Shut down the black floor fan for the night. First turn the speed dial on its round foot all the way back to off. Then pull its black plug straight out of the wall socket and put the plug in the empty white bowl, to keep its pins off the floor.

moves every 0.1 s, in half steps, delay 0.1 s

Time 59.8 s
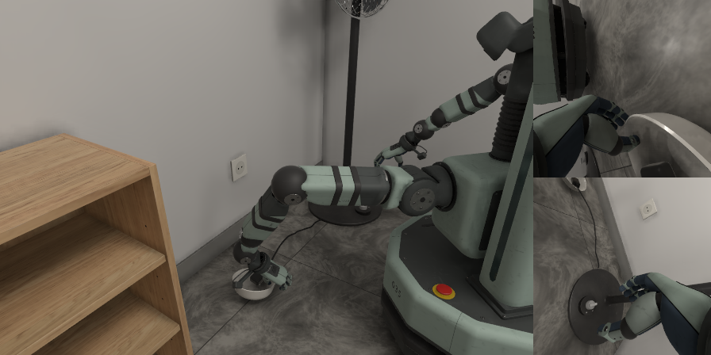C527 R612660566505598520403500526062t513502604i518576605m504577605r489577603e675567516 L500711472494587550405479525030t513482605i518439605m503439605r490438602e512603437

L501504502
hold
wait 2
Lt500496500i500504500m500503500r500503500
Lt500494500i500505500m500505500r500504500
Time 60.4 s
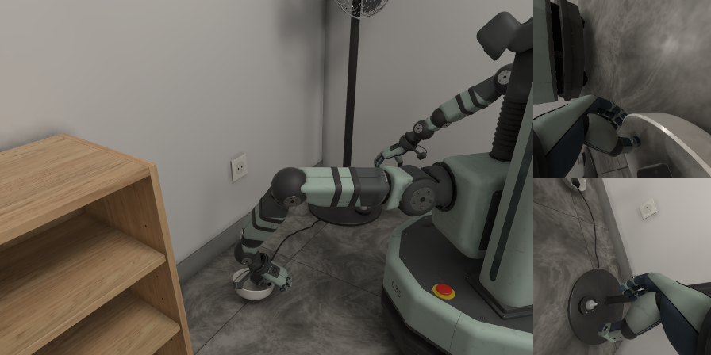C527 R612660566505598520403500526062t513502604i518576605m504577605r489577603e675567516 L500711472494587550406479525031t513483605i518439605m503439605r490439602e512604438

Li500505500r500504500
Lt500495500i500505500m500505500r500504500
Lt500496500i500505500m500505500r500504500
Lt500496500i500505500m500505500r500504500
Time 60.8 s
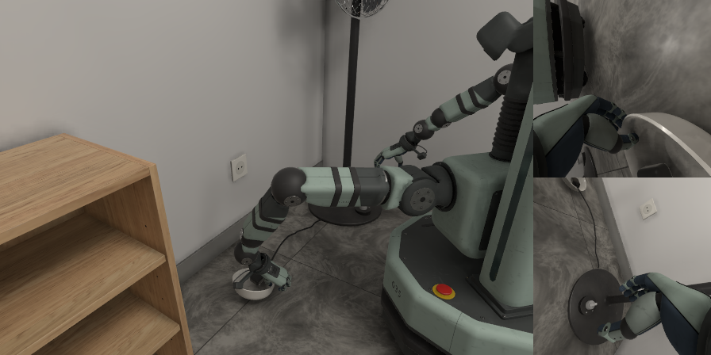C527 R612660566505598520403500526062t513502604i518576605m504577605r489577603e675567516 L500711472494587550406479525018t513476605i518446605m503445605r490444602e512604438

Lt500495500i500506500m500505500r500504500
Lt500495500i500506500m500505500r500504500
Lt500494500i500506500m500505500r500504500
Lt500494500i500506500m500505500r500504500
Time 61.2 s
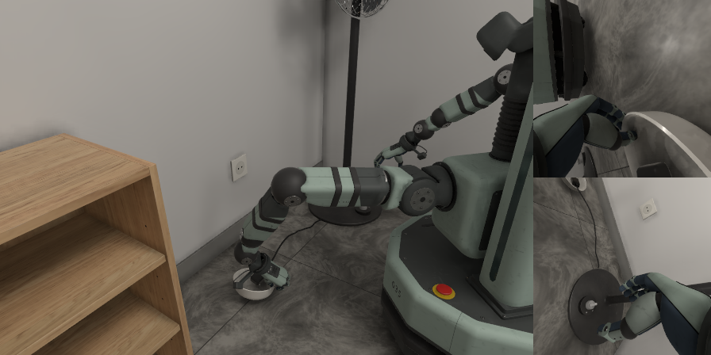C527 R612660566505598520403500526062t513502604i518576605m504577605r489577602e675567516 L500711472494587550406479525007t513471605i518452606m503451605r490448602e512604438

Lt500494500i500505500m500505500r500504500
Lt500498499m500501500r500504500
Lt500493497i499504498m500501499r500507500
Lt501487495i499507497m500503498r500508500
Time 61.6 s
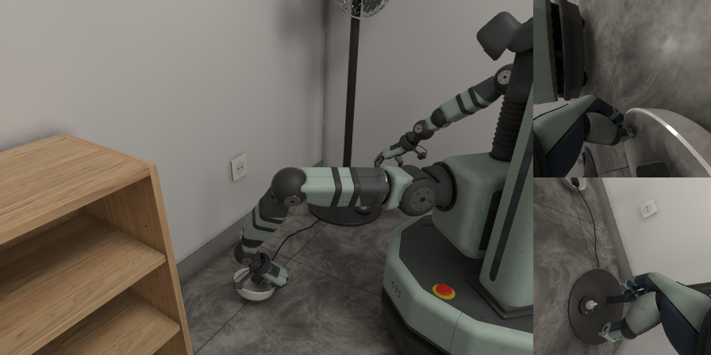C527 R612660566505598520403500526062t513502604i518576605m504577605r489577603e675567516 L500711472494587550406479525002t513469605i518456606m503454606r490453602e512604438

Lt502483494i499507497m500504498
Li500506497
L500498500502500499500i500506497
L501498502508500495500
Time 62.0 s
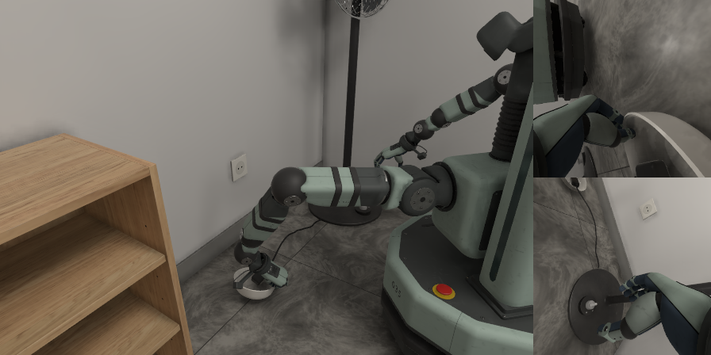C527 R612660566505598520403500526062t513502604i518576605m504577605r489577602e675567516 L500711472494587550406479525000t512469605i518458605m503455605r490460602e512604438

L503498505512500490500i499506497
L507500507517500489500
L509500511517500489500
L511500514515500490500
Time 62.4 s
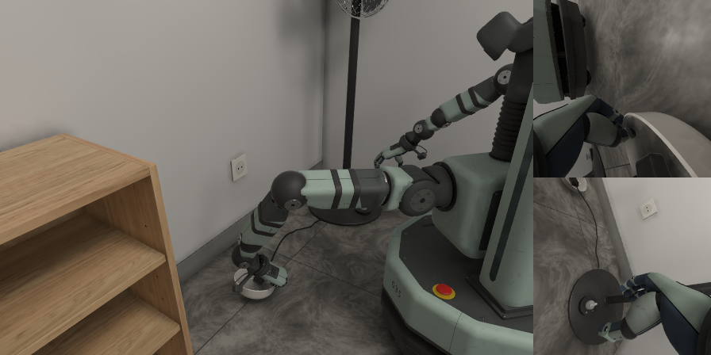C527 R612660566505598520403500526062t513502604i518576605m504577605r489577603e675567516 L501711473499582558404483523000t512469605i518458605m503455605r490461602e512608436

L512500516510502494500
L512500516505500497500
L511500514503500498500
L507498512
